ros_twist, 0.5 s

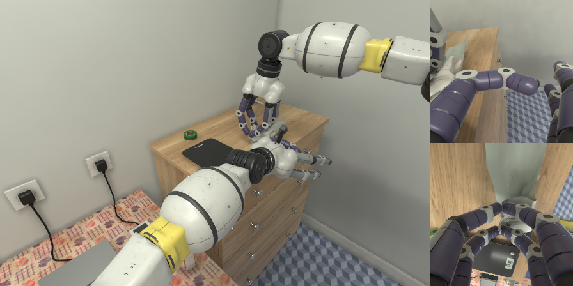R 930 -500 1020, 14 5 -99, -94 -30 -15, 0, tips 30 -10 235, 29 14 235, -29 8 236, -29 -15 235. L 762 -540 980, 24 -91 -34, -97 -20 -13, 65, tips 29 125 233, 29 35 156, -29 -117 235, -29 117 235. Camera 308 116 1485, 71 -47 -52, -57 -82 -2

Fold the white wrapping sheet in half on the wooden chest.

right_twist: {linear: {x: -0.006, y: -0.027, z: -0.027}, angular: {x: 0.00, y: -0.02, z: -0.09}}
right_gripper: {position: 0.000}
right_thumb: {thumb_x: 0.000, thumb_y: 0.000, thumb_z: 0.000}
right_index: {index_x: 0.000, index_y: 0.000, index_z: 0.000}
right_middle: {middle_x: 0.000, middle_y: 0.000, middle_z: 0.000}
right_ring: {ring_x: 0.000, ring_y: 0.000, ring_z: 0.000}
left_twist: {linear: {x: -0.002, y: 0.011, z: -0.001}, angular: {x: 0.00, y: 0.00, z: -0.10}}
left_gripper: {position: 0.065}
left_thumb: {thumb_x: 0.000, thumb_y: 0.000, thumb_z: 0.000}
left_index: {index_x: 0.000, index_y: 0.000, index_z: 0.000}
left_middle: {middle_x: 0.000, middle_y: 0.000, middle_z: 0.000}
left_ring: {ring_x: 0.000, ring_y: 0.000, ring_z: 0.000}
